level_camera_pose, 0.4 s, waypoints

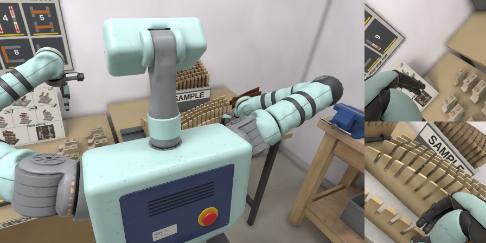R 225 592 901, -2 100 2, -34 -3 94, 13, tips 13 26 104, 18 52 105, 3 52 105. L -406 395 754, 0 100 0, 40 0 -92, 81, tips 13 10 103, 18 -89 104, 3 -89 105. Base. Camera 658, 2 52 85, 100 -4 0
R556648475498600502466497594013t500500500i500500500m500500500 L398599438500600500540500408081t500500500i500500500m500500500 B500500500

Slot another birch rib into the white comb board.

R554641476498600502461498592013m500501499
